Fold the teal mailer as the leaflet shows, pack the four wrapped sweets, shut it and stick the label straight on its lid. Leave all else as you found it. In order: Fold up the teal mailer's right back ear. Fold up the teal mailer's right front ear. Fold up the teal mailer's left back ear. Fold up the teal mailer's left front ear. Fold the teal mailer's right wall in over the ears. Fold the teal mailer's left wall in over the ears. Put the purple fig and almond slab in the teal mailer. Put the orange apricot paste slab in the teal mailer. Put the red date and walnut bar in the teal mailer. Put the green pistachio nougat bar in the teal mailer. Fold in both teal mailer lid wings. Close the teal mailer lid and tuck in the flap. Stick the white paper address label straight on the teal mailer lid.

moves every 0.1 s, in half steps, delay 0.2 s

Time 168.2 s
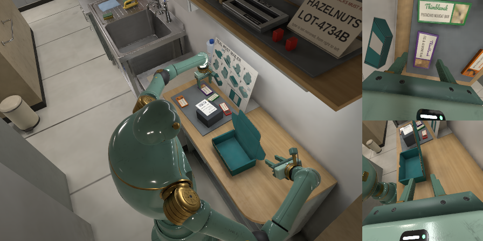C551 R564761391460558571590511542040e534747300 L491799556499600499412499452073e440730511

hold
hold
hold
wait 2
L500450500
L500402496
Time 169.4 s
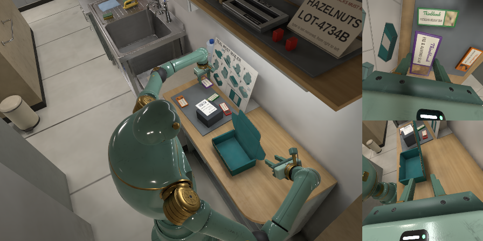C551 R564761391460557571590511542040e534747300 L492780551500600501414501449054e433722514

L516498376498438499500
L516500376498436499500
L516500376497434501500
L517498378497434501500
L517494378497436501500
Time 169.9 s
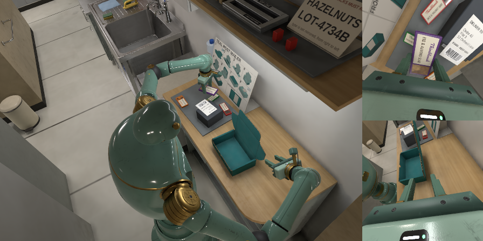C551 R564761391460557571590511542040e534747300 L496778518500600502451501413054e429720514

L516494376497436501500
L513496373498434499500
L513498370498434499500
L514500371498438499500
L525502373497454501500
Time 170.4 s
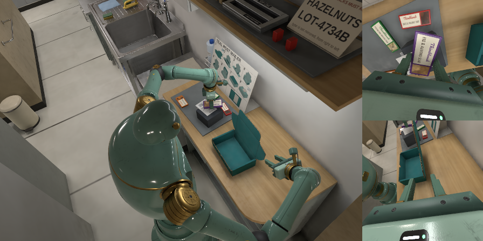C551 R564761391460558571590511542040e534747300 L502777484500600501508501400054e439722513

L535502374497472501500
L542500376498488499500
L544500380
L545500382
L545500385500500500500
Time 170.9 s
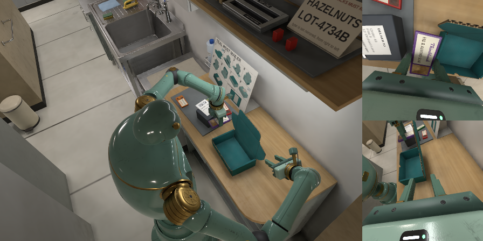C551 R564761391460558571590511542040e534747300 L512778450500600500537500407054e465725505

L550500385
L553504385e589510413
L550518390e572524410
L542532402
L525526438
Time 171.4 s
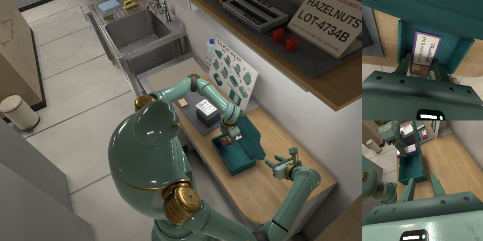C551 R564761391460558571590511542040e534747300 L524779420499600501537501407054e489727484

hold
L501498498
hold
L498508499
L498554499
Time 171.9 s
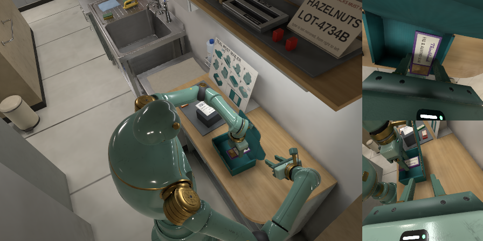C551 R564761391460558571590511542040e534747300 L529783410500600500537500407054e493729477

L499600502
L497604501e473576486
L497582501499500497500
L497548501
L500520500501500498515
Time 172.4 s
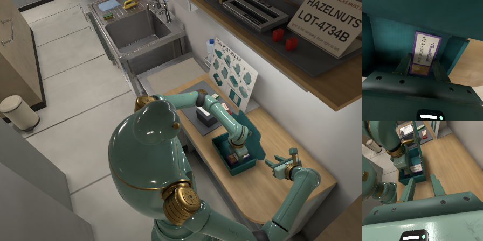C551 R564761391460558571590511542040e534747300 L529801410499600500537500407054e489743474

L500506500500500500512
hold
hold
hold
hold
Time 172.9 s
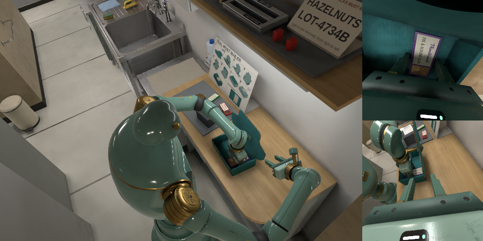C551 R564761391460557571590511542040e534747300 L529806410500600500537500407066e488745473

hold
L500446500
L499394502
L494376515
L482390534
L471426569e471452564
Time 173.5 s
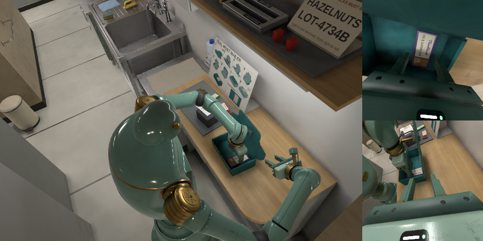C551 R564761391460557571590511542040e534747300 L528789411500600500537500407066e491733477

L461464600499500502504e440480581
L451488620e416492590
L445492623e402492586
L443494619502500501500e397492576
L445496616e394490565
